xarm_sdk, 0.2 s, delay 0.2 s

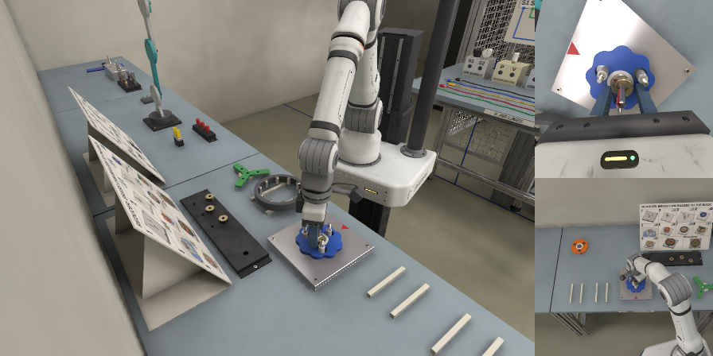R 532 129 47, 0 1 -100, 90 43 1, 40. Camera 1033 437 619, -61 -55 -56, -65 76 -4
arm.set_servo_cartesian([532.3, 129.2, 46.6, 179.6, -0.4, 115.5])
arm.set_gripper_position(311)

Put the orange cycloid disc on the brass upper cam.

arm.set_servo_cartesian([532.5, 129.3, 58.4, 179.6, -0.5, 115.5])
arm.set_gripper_position(276)
